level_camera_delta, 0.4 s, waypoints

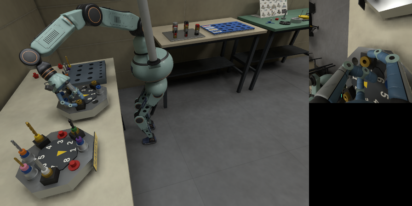R -380 462 606, 61 77 -17, -73 64 23, 44, tips 0 29 103, 25 13 145, -29 16 147. Base. Camera 1437, -3 63 77, 100 5 0

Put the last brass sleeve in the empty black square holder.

R501476501500500500498t500500499i501503502m503499499 B500500500
